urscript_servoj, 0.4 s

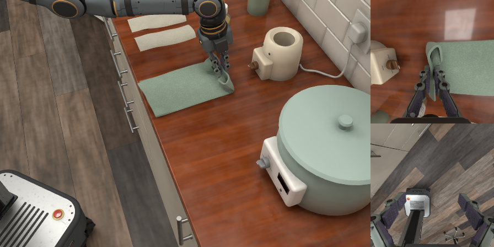R joints 51 0 56 0 -107 0, 641 -216 945, 0 0 -100, 0 -100 0, 106. L joints 59 26 31 13 -82 -67, 656 488 922, 16 6 -98, -70 -70 -16, 7. Torso joints 752. Camera 916 -246 1707, -28 53 -80, 90 43 -3
servoj([0.8884, 0.0005, 0.9790, 0.0002, -1.8655, -0.0003]) # right
rq_move(0) # right
servoj([1.0379, 0.4481, 0.5375, 0.2250, -1.4373, -1.1719]) # left
rq_move(239) # left
set_torso([0.752])

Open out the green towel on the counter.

servoj([0.8904, 0.0000, 0.9755, -0.0002, -1.8643, -0.0001]) # right
servoj([1.0171, 0.4507, 0.5667, 0.2332, -1.4336, -1.1676]) # left
rq_move(207) # left
